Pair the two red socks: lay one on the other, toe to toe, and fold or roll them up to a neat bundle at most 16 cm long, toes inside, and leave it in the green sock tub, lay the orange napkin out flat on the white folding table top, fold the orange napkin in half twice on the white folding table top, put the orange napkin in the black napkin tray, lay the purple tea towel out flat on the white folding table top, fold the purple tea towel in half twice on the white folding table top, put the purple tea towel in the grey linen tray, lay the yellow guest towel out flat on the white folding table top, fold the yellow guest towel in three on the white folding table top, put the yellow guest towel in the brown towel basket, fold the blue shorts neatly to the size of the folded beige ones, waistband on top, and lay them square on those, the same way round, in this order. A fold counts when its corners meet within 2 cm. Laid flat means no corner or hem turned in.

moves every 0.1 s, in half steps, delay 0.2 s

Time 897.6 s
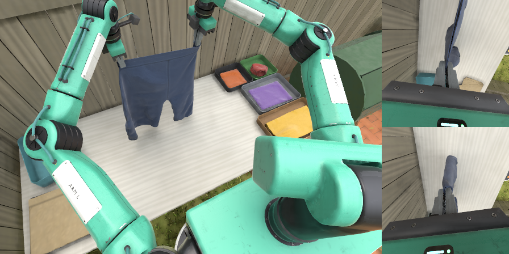C559 R504636429486599507559514420003e594604385 L435636395499599514544513411003e414618304

hold
hold
hold
hold
hold
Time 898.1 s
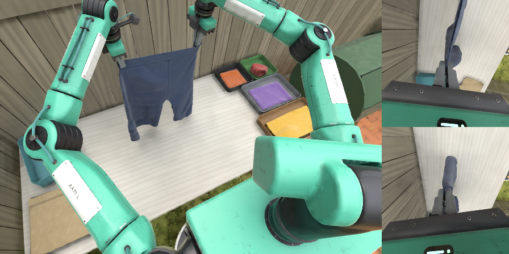C559 R504636429486599507559514420003e594604385 L435636395499599514544513411003e414618304

hold
hold
hold
hold
hold
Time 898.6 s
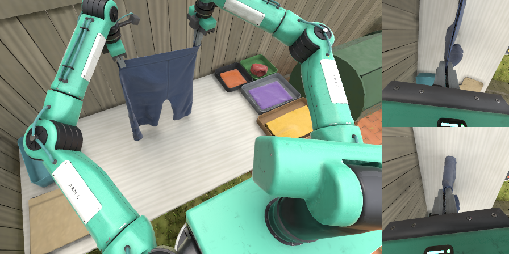C559 R504636429486599507559514420003e594604385 L435636395499599514544513411003e414618304

hold
hold
hold
hold
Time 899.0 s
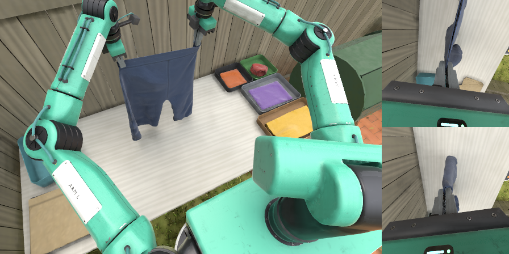C559 R504636429486599507559514420003e594604385 L435636395499599514544513411003e414618304

hold
hold
hold
hold
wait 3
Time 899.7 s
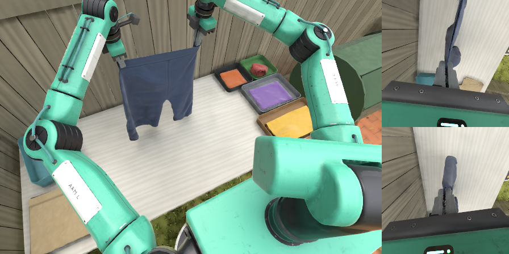C559 R504636429486599507559514420003e594604385 L435636395499599514544513411003e414618304

hold
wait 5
R504504518502508500500 L502504518504500502500
R503512540504516502500 L501512540
R503516552504518504500 L501516552504500502500
